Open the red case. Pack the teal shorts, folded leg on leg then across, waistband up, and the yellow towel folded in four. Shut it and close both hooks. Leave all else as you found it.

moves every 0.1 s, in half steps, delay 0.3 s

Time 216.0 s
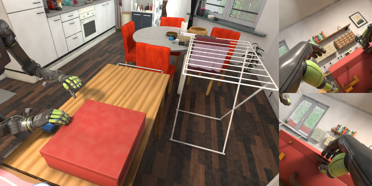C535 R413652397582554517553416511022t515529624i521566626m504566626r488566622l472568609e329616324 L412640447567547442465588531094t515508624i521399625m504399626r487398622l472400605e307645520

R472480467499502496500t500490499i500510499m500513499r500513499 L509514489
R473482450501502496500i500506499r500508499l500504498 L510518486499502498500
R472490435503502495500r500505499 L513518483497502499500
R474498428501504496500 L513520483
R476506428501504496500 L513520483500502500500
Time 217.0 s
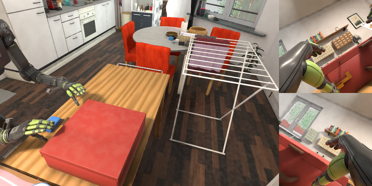C535 R401649376585550514549413508096t515487623i521605624m504606625r487607621l472604602e319600313 L417648440565546440466589531096t515512623i521395624m504394626r487393622l473399604e310648506

R492524484501504496500 L509514489
R492516490 L508510491
R494510494 L505506496
hold
L498500501
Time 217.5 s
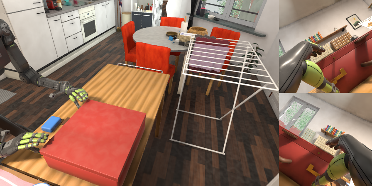C535 R398657364588546512545411506096t515487623i521605624m504606625r487607621l472604602e318602314 L422654435565546439467589532096t515512623i521395624m504394626r487393622l473399604e314648498

hold
L498498501498502501500
hold
hold
hold
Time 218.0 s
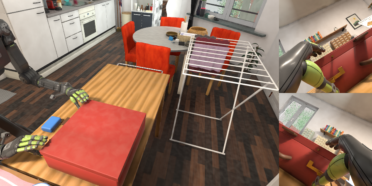C535 R397659363588545512545411506096t515487623i521605624m504606625r487607621l472604602e318603314 L422656434565546439467589532096t515512623i521395624m504394626r487393622l473399604e315648497

R498498501
L499498503
L499498504
hold
hold
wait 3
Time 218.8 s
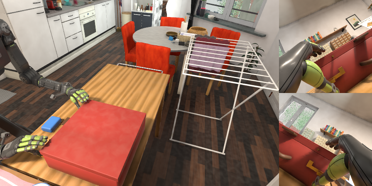C535 R397659363588545512545411506096t515487623i521605624m504606625r487607621l472604602e318603314 L422656435564545438467589531096t515512623i521395624m504394626r487393622l473399604e315648497

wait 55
R506496500 L502498499500496500500
R514496498 L508498498
R520498496 L515496493
R523498494 L521496493499498498500
R523496494 L523498494
R521496493 L520498496500500500500
R513494494 L515494499
R505490496 L509490501
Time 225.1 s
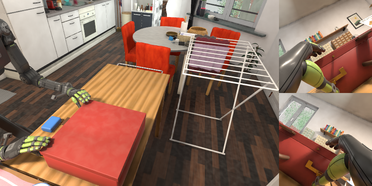C535 R401659362588546512545411506096t515487623i521605624m504606625r487607621l472604602e319603314 L426655433566545440467589530096t515512623i521395624m504394626r487393622l473399604e317648495

R501484496t499502501 L506486504
R501482496t499503501 L504482507t498497501
R500478494t499504501 L502478508t498496501
R499476496 L502474508
R497472499t498503501 L502472506t497495502
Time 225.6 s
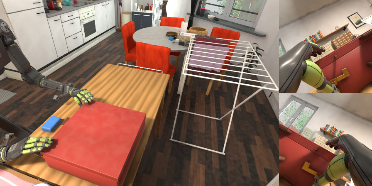C535 R405658360588546512545411506096t516485622i521605624m504606625r487607621l472604602e319602314 L429655433565545440466589530096t517515622i521395624m504394626r487393622l473399604e321647494

R499470503 L501470502t497496501
R500470506 L499470498
R501470508t499503501 L497470497e506498511
R501472510 L494472494e503500509
R501474510 L492474490500500500500e505498509
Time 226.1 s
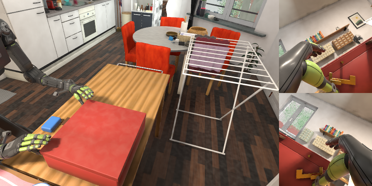C535 R405651359588546512545411506096t515487623i521605624m504606625r487607621l472604602e319597312 L430648434566545440466589530096t514512623i521395624m504394626r487393622l473398604e322646499

R501476515 L494478487
R501478516t501500500 L494480487t502500500
R503484516 L494484489t502501500
R502486514 L494486489t502501500
R500488513t502500500 L493488492t502501500
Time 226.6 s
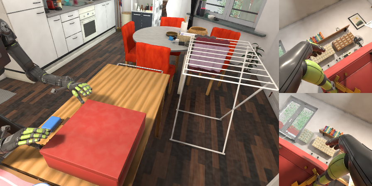C535 R405645361588546511545411506096t514489623i521605624m504606625r487607621l472604602e319594311 L429642432566545440466589531096t513510623i521395624m504394626r487393622l473398603e324646502

R500490513t502500500 L493490492
R501492510 L496492493t502500500
R501494508 L496494495t502500500l499498499
R498494507t502500500 L497496497
R498494507
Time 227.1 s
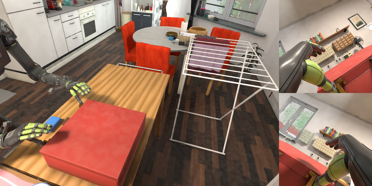C535 R406642364588546512545411506096t514489623i521605624m504606625r487607621l472604602e319594311 L428639429566545440466589530096t515512623i521395624m504394626r487393622l473398603e325645503

R499496504 L496496499
Lt501500500
Lt500501499
L499498503t500502499
Rt503501500 Lt500503499
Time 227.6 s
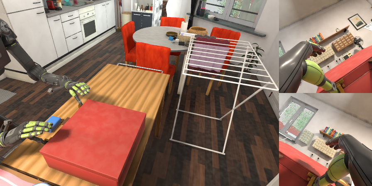C535 R407641366588545512545411506096t514487623i521605624m504606625r487607621l472604602e319594311 L428638427566545440466589530096t516512623i521395624m504394626r487393622l472396602e326645503

Rt503502500 Lt500500501
Lt500498501
Rt503503501
Rt503503501
Rt503504501
Rt503503501
hold
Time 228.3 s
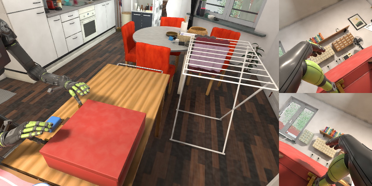C535 R407641366588546512545411506096t515489622i521605624m504606625r487607621l472604602e319594311 L428638427566545440466589530096t515513623i521395624m504394626r487393622l472396602e326645503

Rt504502500
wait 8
Rt504501501
hold
hold
hold
hold
Rt504502501
Rt504502500
hold
hold
Rt504502501
hold
hold
hold
Rt505502501
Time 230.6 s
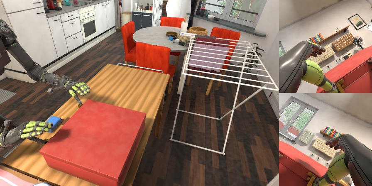C535 R407641366588546512545411506096t515490623i521605624m504606625r487607621l472604602e319594311 L428638427566545440466589530096t515512623i521395624m504394626r487393622l472396602e326645503

Rt505502500
hold
hold
Rt504501500
hold
hold
hold
hold
hold
hold
hold
Rt504501500
hold
Rt503501500
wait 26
R489498497 L493498511
R477496495 L486498521
R462494494 L475494532
R452490495t498498501 L465490535
R448486494t497497501 L463486535
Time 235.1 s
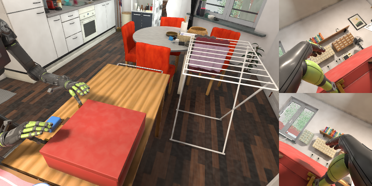C535 R406641365588545512545411506096t516491622i521605624m504606625r487607621l472604602e319593311 L427638428566545440466589530096t515512623i521395624m504394626r487393622l472396602e325645504

R449484493 L463484535
R451482493 L466480537
R454478494 L468478536500500500500
R454476494 L468476536
R453476492 L468474536
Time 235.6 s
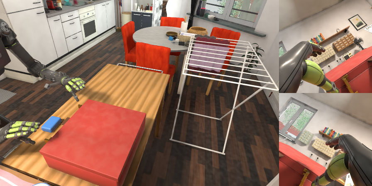C535 R394638363588545512545411506096t516488623i521605624m504606625r487607621l472604602e316586308 L419635436566545440467589530096t515512623i521395624m504394626r487393622l472396602e319644516

R453476492 L468474536
R456476493 L469476533
R465480495 L473482528
R474486498 L482486521
R487492498 L489492512
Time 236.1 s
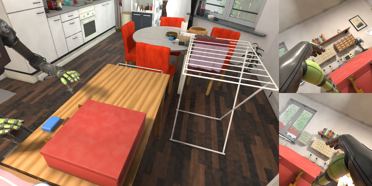C535 R382632361588545512545411506096t515488623i521605624m504606625r487607621l472604602e314576307 L410629445566545440466589531096t515512623i521395624m504394626r487393622l472396602e316639532

R496496501
hold
hold
hold
hold
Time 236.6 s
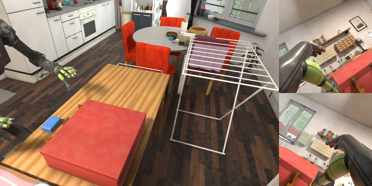C535 R376629360588545512545411506096t515488623i521605624m504606625r487607621l472604602e313571307 L406626450566545440467589531096t515512623i521395624m504394626r487393622l472396602e313636537

hold
hold
hold
hold
hold
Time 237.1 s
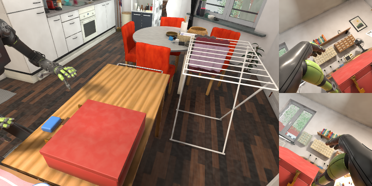C535 R376630360588545512545411506096t515488623i521605624m504606625r487607621l472604602e313572307 L406626449566545440467589531096t515512623i521395624m504394626r487393622l472396602e313636537

hold
hold
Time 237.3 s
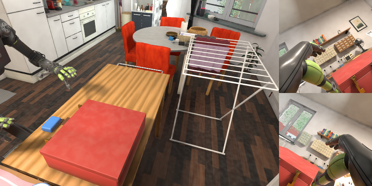C535 R376630360588545512545411506096t515488623i521605624m504606625r487607621l472604602e313572307 L406626449566545440467589531096t515512623i521395624m504394626r487393622l472396602e313636537

hold
hold
hold
hold
hold
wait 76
done
